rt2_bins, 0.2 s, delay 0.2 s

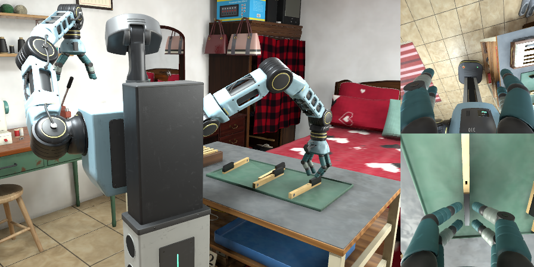R -42 -696 62, 0 0 -100, 99 17 0, 16, tips 19 -16 131, 19 16 131, -19 16 131, -19 -16 131. L 475 60 429, 0 0 -100, 0 -100 0, 112, tips 19 66 131, 19 -66 131, -19 -66 131, -19 66 131. Base. Camera -874 406 520, 81 -54 -23, -56 -83 0

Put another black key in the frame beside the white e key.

0 129 126 123 128 128 128 220 128 128 128 128 128 128 128 128 128 128 128 128 128 128 128 128 128 128 0 128 128 128 128 128 128 128 128 128 128 128 128 128 128 128
